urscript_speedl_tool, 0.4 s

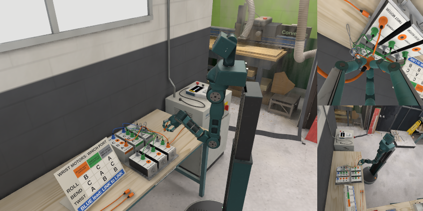R 36 998 1480, -56 76 33, -56 -5 -83, 12, tips 0 -19 153, 6 4 149, -15 8 152. Base. Camera 1252, -1 48 88, 100 2 0

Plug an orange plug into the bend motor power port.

speedl(in_tool([0.050, 0.101, 0.043, 0.00, 0.05, -0.47]), a=5)
rq_move(254)
set_thumb([0.000, -0.003, 0.000])
set_index([0.005, 0.002, 0.003])
set_middle([-0.004, 0.002, 0.001])
set_base([0.000, 0.000, 0.000])
